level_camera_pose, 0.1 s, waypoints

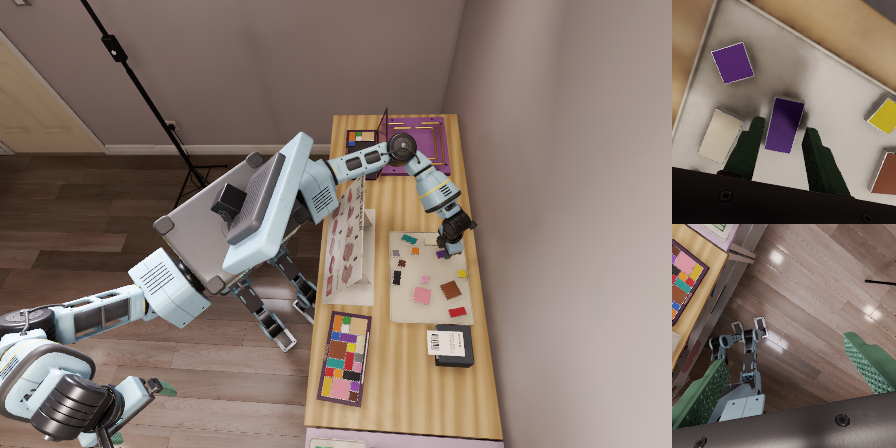R -438 780 42, 0 100 0, -73 0 -69, 110. L 322 1279 616, 0 100 0, 21 0 -98, 37. Base. Camera 1310, -6 86 51, 100 7 0
R391695261500600500427500431110 L580820404500600500521500402037 B500500500

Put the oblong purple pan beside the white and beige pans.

R391695260 L580822404
